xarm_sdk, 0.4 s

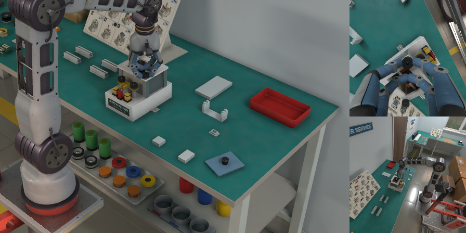R 728 -12 155, 4 6 -100, -80 59 0, 18, tips 18 -17 147, 18 17 146, -18 5 142, -18 -5 142. Base. Camera -389 -1053 1100, 62 51 -59, 64 -76 2
arm.set_servo_cartesian([727.7, -12.0, 154.8, 179.8, 4.0, -126.5])
arm.set_gripper_position(119)
arm.move_thumb(17.8, -17.0, 146.5)
arm.move_index(18.4, 16.7, 146.4)
arm.move_middle(-18.4, 5.3, 141.8)
arm.move_ring(-18.4, -5.0, 142.0)
base.move(0.0, 0.0, 0.0)

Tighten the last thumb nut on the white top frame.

arm.set_servo_cartesian([731.3, -15.3, 154.5, 179.9, 4.0, -145.8])
arm.set_gripper_position(21)
arm.move_thumb(18.0, 7.2, 134.8)
arm.move_index(18.4, -15.6, 128.8)
arm.move_middle(-18.4, -13.9, 130.8)
arm.move_ring(-18.4, 14.4, 130.8)
base.move(0.0, -0.1, 0.0)
